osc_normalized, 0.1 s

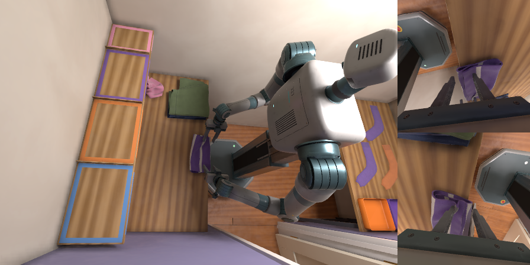R 307 -56 28, 13 40 -91, -99 0 -14, 55. L 307 128 29, 12 -54 -83, 99 0 14, 55. Base. Camera 577 339 1202, -16 -35 -92, -98 -1 17

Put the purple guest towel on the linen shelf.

[0.003, -0.006, -0.013, 0.000, 0.000, 0.000, 0.14, 0.005, 0.001, -0.008, 0.000, 0.000, 0.000, 0.14, 0.000, 0.000, 0.000]
